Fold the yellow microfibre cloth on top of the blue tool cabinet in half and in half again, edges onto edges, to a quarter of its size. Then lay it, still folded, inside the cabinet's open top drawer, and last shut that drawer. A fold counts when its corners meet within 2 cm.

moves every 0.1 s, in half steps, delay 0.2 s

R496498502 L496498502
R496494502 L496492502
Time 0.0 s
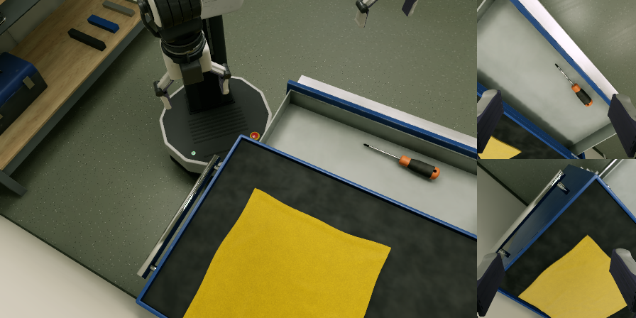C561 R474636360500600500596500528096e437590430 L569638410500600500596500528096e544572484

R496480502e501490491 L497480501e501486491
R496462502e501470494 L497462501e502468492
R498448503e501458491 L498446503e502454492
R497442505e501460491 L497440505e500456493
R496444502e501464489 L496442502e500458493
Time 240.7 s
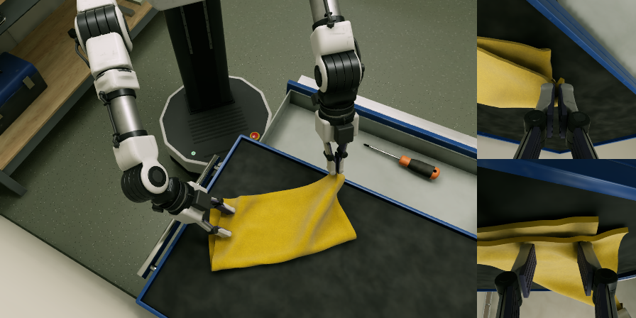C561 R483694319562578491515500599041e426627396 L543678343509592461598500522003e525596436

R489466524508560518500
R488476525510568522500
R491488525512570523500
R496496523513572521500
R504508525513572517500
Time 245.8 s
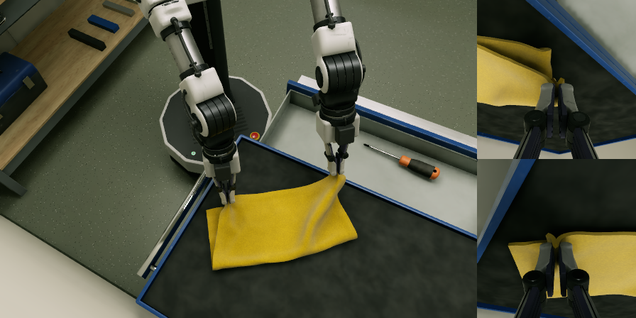C561 R484690333505593465599500515004e448602415 L543678343509592461598500522003e525596436

R499472502
R499486502
hold
hold
hold
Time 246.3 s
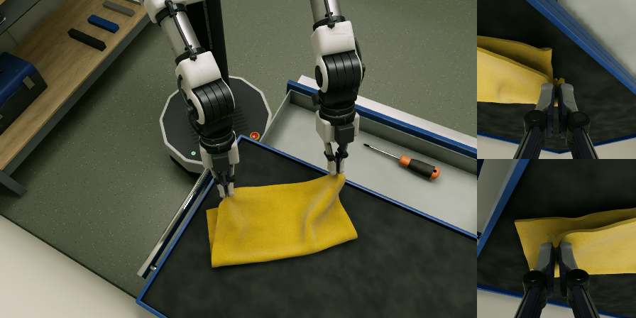C561 R484681333505593465599500515004e448598417 L543678343509592461598500522003e525596436

hold
R497478510502498497500 L501480505500502500500
R497456517505496491500 L503460506500504500500
R498428524509496489500 L506436510500508500500
R497416529511496488500 L506426510498510499500
R497408530512494486500 L507420511498510499500
R497410530512494484500 L508420509500510500500
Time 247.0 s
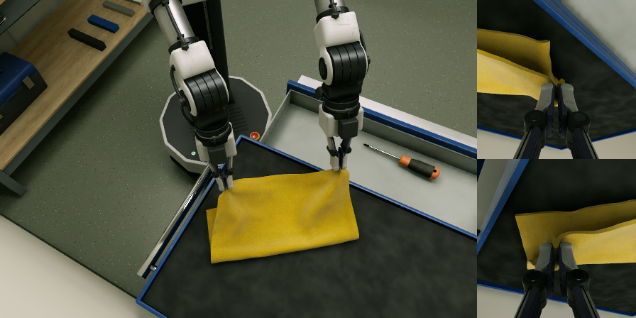C561 R484674335510594467598496517004e446592419 L544672344508592461598500519003e525592438

R497412529507498483500 L507416508497510501500
R497410529504504481500 L507414508495510501500
R497408530501506482500 L506410510493510500500
R496408532499508481500 L506410513493510500500
R497408529498508483500 L506406510491510499500
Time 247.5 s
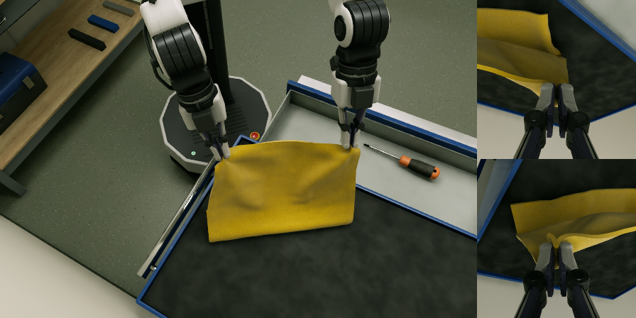C561 R484652342522594474597482518004e440578426 L546651345504591458599500510003e527583444

R498408524497506485500 L505408507493508500500
R498408515498504492500 L502408504494506499500
R498408508496502500500 L502408504494502499500
R497408505495502504500 L500410504491500499500
R498410503494502506500 L500410504491500499500
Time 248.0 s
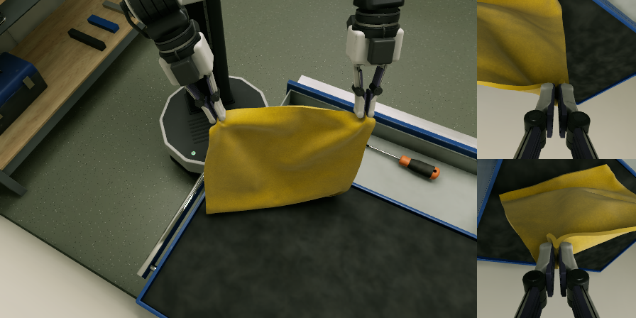C561 R483629348532590470595470513004e435567436 L548629347501588452600500503003e529576450

R498426503 L500426504493500500500
R496450502496502502500 L500448504496500500500
R497476501 L499476502
hold
hold
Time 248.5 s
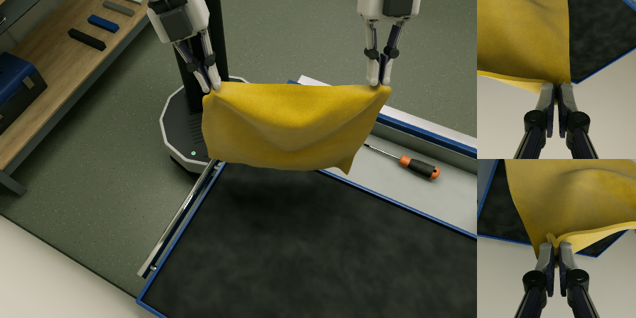C561 R483610348529590467596474512004e434565439 L548610347501585447600500503003e529573453

hold
hold
hold
hold
L497498505
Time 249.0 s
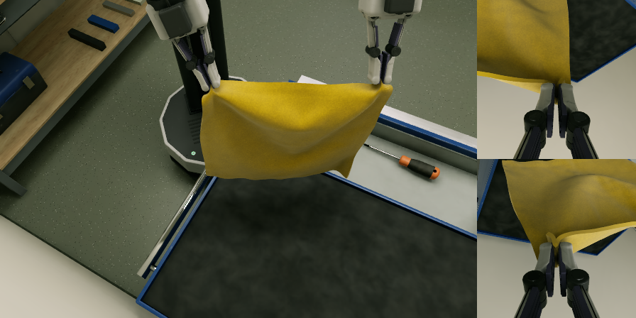C561 R483609348528590466596474512004e434565439 L548609347502585447600500503003e529574453

hold
hold
hold
hold
hold
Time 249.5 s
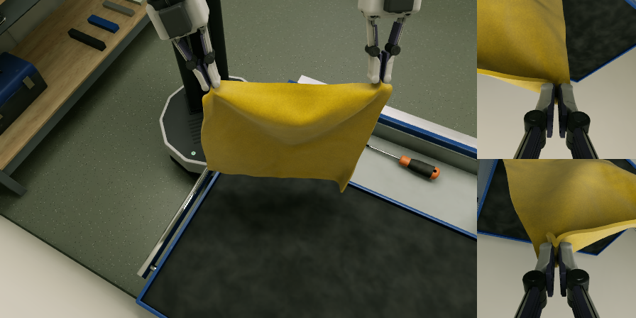C561 R483609348528590466596474512004e434565439 L548609347502585447600500503003e529573453

hold
hold
hold
hold
hold
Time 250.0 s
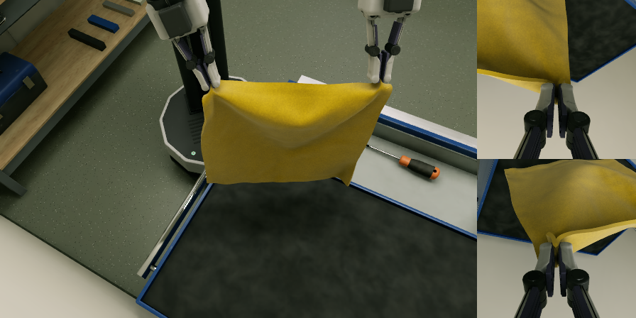C561 R483609348528590466596474512004e434565439 L548609347502585447600500503003e529573453

hold
hold
hold
hold
hold
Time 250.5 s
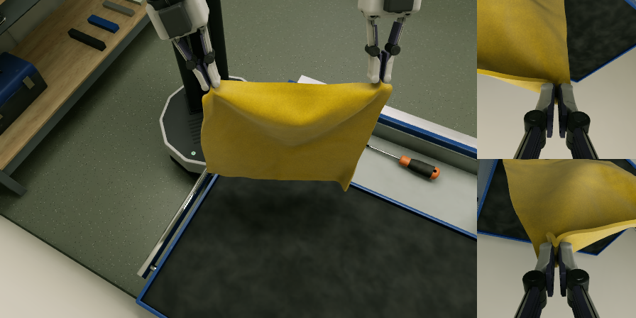C561 R483609348528590466596474512004e434565439 L548609347502585447600500503003e529573453

hold
hold
hold
hold
hold
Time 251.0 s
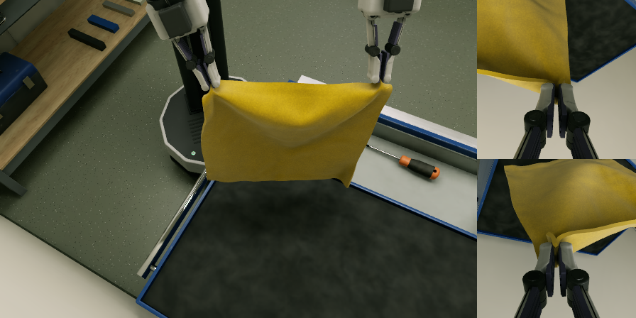C561 R483609348528590466596474512004e434565439 L548609347502585447600500503003e529573453

hold
hold
hold
hold
hold
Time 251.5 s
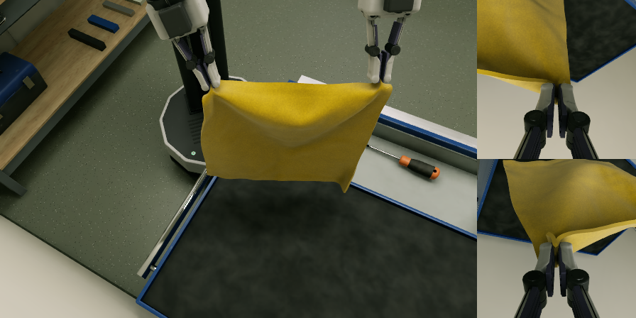C561 R483609348528590466596474512004e434565439 L548609347502585447600500503003e529573453

hold
hold
hold
hold
hold
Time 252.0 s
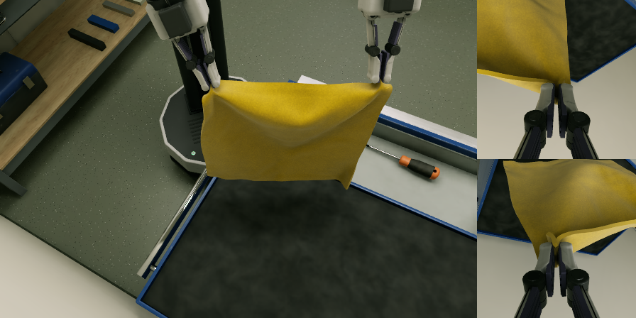C561 R483609348528590466596474512004e434565439 L548609347502585447600500503003e529573453

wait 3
R494498503 L502498504
R489498503 L505498503
R491498504 L505498503
hold
hold
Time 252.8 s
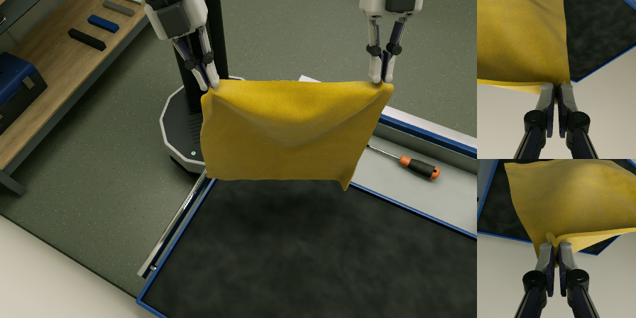C561 R482609348529590466596474512004e434565439 L549609347501585447600500503003e530573453

hold
hold
R496498502 L500498504
R494498503
hold
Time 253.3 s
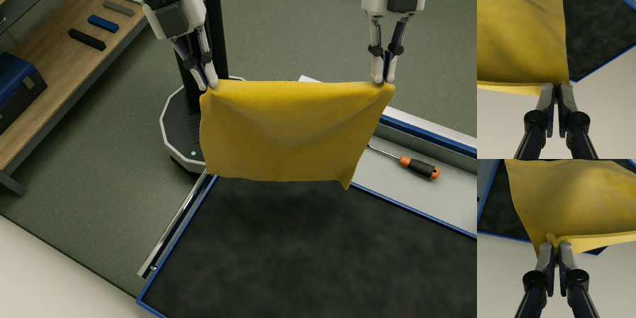C561 R482609348529590466596474512004e434564439 L549609347501585447600500503003e530574453

hold
hold
L501498503
hold
hold
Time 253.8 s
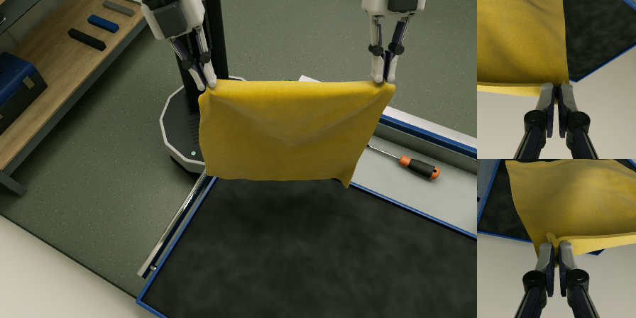C561 R482609348529590466596474512004e433564439 L549609347501585447600500503003e530574453

hold
hold
hold
hold
hold
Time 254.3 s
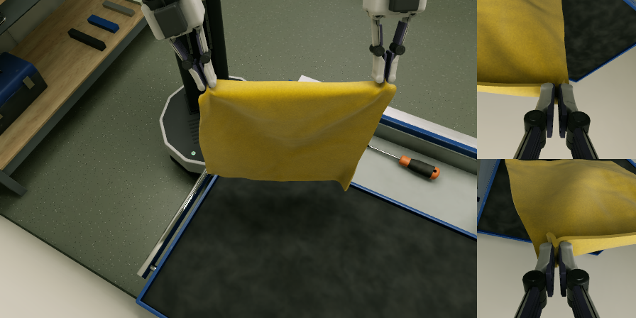C561 R482609348529590466596474512004e433564439 L550609347501585447600500503003e530574453

R497512501 L496514502
R498528499 L498530499498502499500
R498546492 L498546492
R498554483496500502500 L498554480496500500500
R499558469492500502500 L496560470493500500500
R498556460486502504500 L497558461489500499500
R496552454484504504500 L496552454487500499500
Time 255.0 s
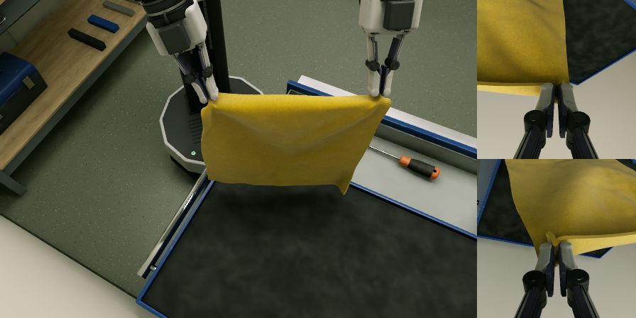C561 R482617346528590466596475513004e434566437 L549617345501584446600500502003e530575452

R497544452483504509500 L496546451487500499500
R498536448485506514500 L498536448484500500500
R500528444484508521500 L497528445481500501500
R501522443483508522500 L498522443479500500500
R501520445483508522500 L499520446480500498500
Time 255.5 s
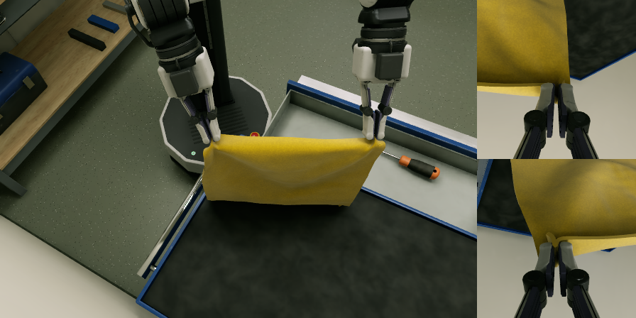C561 R482630334522587456598482513004e437573430 L549630333501579439600500502003e531584444

R499514458486506517500 L498516460484500500500
R497508473490504513500 L497510473488498500500
R495502488493502508500
L497496501497500498500
L497496505
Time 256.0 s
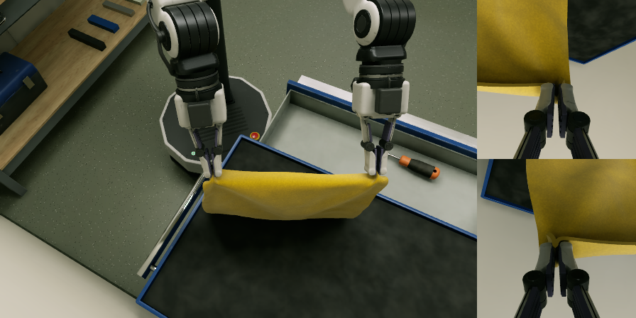C561 R482635321506584446600498509004e442584422 L549636320501570429600500502003e531595438

hold
hold
hold
hold
hold
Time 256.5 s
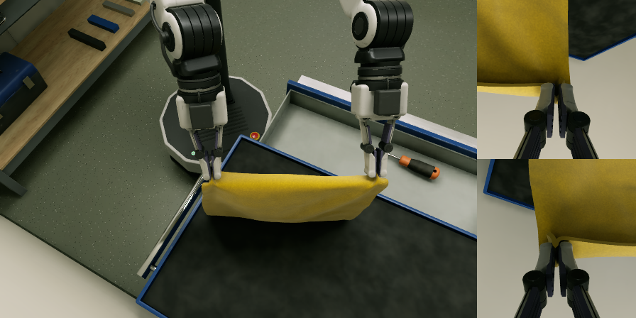C561 R482635321505583444600500508004e442585422 L549635320502569428600500502003e531596437

L499498506
R496498502
hold
hold
hold
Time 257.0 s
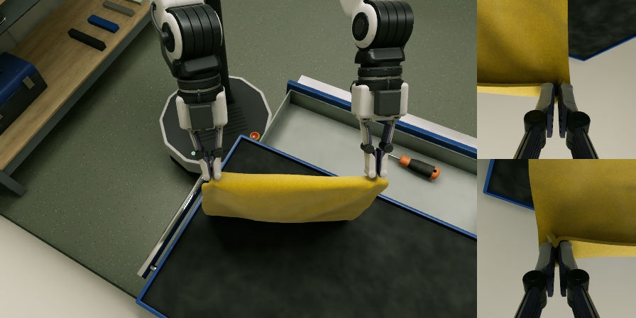C561 R482635321505583444600500508004e442585422 L549635320502569428600500502003e531596437

hold
R497498505
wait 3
R500488516503498495500 L500488516502500501500
R502474529505498491500 L502474529506500501500
R503458543508496486500 L505458544512500500500
R505452551512494484500 L507450552514500499500
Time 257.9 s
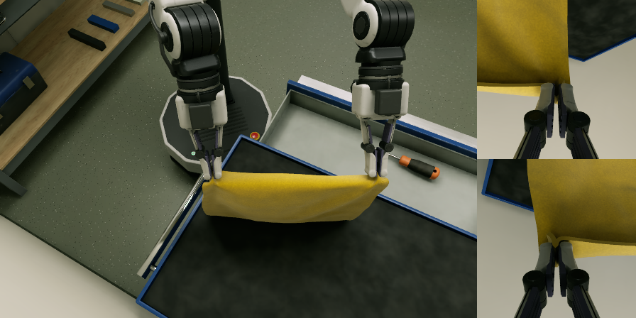C561 R483634322507583445600498509004e442584422 L549635321501570428600500502003e531595438

R506448554514494480500 L508446555514500499500
R506450554514494480500 L508448555515498502500
R506452554516494479500 L507452557515498502500
R505456556516494479500 L507456560516500500500
R505460560519494483500 L505462563513500501500
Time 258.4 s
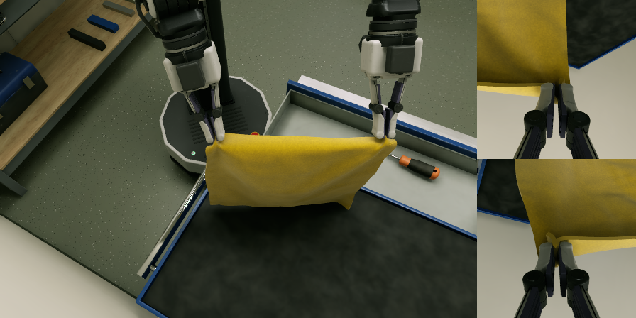C561 R484623334521586453598483512004e439574430 L551623333502577437600500503003e532585444

R502466565519494488500 L502466568512500500500
R500472569519494490500 L500470572509500501500
R498476568519494490500 L501474570509500501500
R499482555517496494500 L499480557509500501500
R500488537514496496500 L499488538
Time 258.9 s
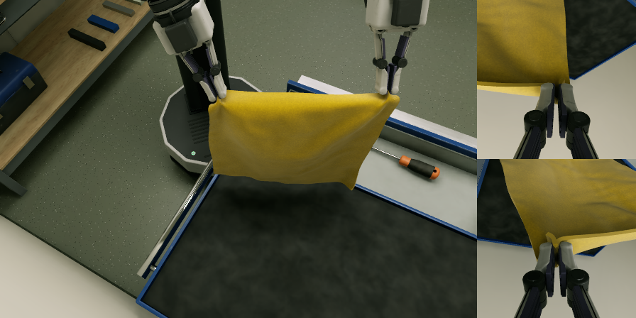C561 R485614348533589468594470513003e435565438 L552614348502583444600500503003e531572454

R501494519508498498500 L498494520
hold
hold
hold
hold
